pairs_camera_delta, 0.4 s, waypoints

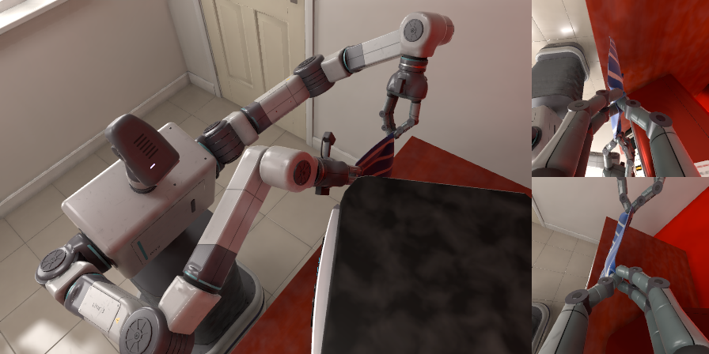R 198 -3 873, 68 5 74, 73 7 -68, 0, tips 0 -6 146, 12 2 147, -12 1 147. L 318 -111 943, -9 89 45, 66 39 -64, 0, tips 0 4 146, 12 -5 147, -12 -6 148. Camera 1868, -9 -62 -78

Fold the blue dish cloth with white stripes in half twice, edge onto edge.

R: position x=+15 y=+19 z=+34 rotation rx=+18.5 ry=+3.7 rz=+7.4 thumb thumb_x=+0 thumb_y=+27 thumb_z=-16 index index_x=+0 index_y=-21 index_z=-12 middle middle_x=+0 middle_y=-20 middle_z=-12 | L: position x=-18 y=-23 z=-62 rotation rx=+6.4 ry=+9.0 rz=-20.4 thumb thumb_x=+0 thumb_y=-28 thumb_z=-19 index index_x=+0 index_y=+22 index_z=-12 middle middle_x=+0 middle_y=+24 middle_z=-14
